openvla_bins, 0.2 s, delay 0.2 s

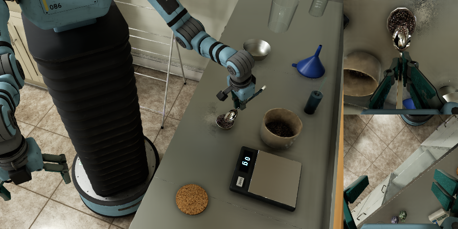R -308 165 721, 1 63 77, 92 -31 24, 120. L 242 -36 1085, 20 47 86, -50 -71 51, 5. Camera 915, -1 -64 -77

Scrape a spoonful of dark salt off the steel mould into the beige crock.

128 128 128 128 128 128 255 126 132 131 127 127 129 0
